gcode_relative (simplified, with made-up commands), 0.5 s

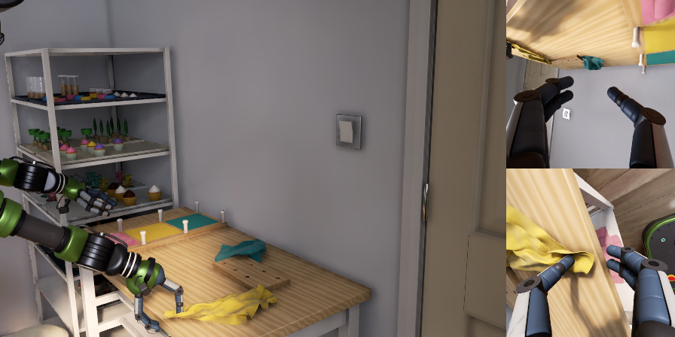R 353 -292 783, 32 -22 -92, -88 29 -38, 47, tips 0 -33 146, 12 31 146, -12 31 146. L 389 125 962, 71 -50 -50, 58 81 0, 50, tips 0 34 146, 12 -33 147, -12 -33 147. Base. Camera -134 -1303 1383, 59 78 -21, 80 -60 -3

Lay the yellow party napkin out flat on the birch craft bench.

T1 G91 G1 X-1.7 Y0.7 Z1.0 A-0.3 B-1.2 C0.5 S37.6
T1 M100 (thumb) 0.0 3.5 -0.2
T1 M100 (index) 0.0 -5.2 0.4
T1 M100 (middle) 0.0 -5.6 0.5
T2 G91 G1 X0.0 Y0.0 Z0.0 A0.0 B0.0 C0.0 S49.6
